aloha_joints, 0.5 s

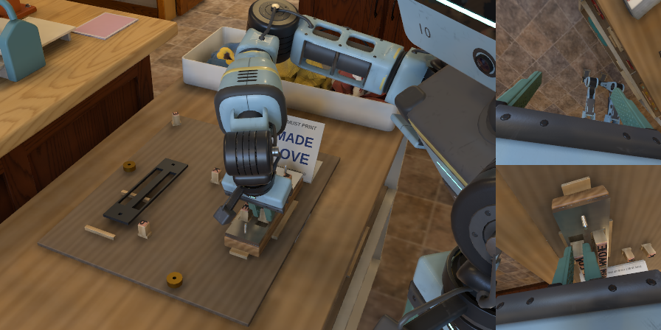R joints 140 40 -111 117 -77 98 22, 413 -235 69, -23 -34 -91, 78 -62 3, 15. L joints 161 59 -86 108 120 -115 57, 414 307 329, 0 0 -100, 0 -100 0, 110. Torso joints 280. Base. Camera 630 496 737, -20 -78 -59, -97 23 2
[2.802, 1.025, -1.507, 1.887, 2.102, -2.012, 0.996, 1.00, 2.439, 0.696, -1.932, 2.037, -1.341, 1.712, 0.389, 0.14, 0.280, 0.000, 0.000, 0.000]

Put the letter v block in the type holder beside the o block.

[2.802, 1.024, -1.507, 1.887, 2.102, -2.012, 0.996, 1.00, 2.429, 0.706, -1.930, 2.024, -1.332, 1.707, 0.363, 0.27, 0.280, 0.000, 0.000, 0.000]
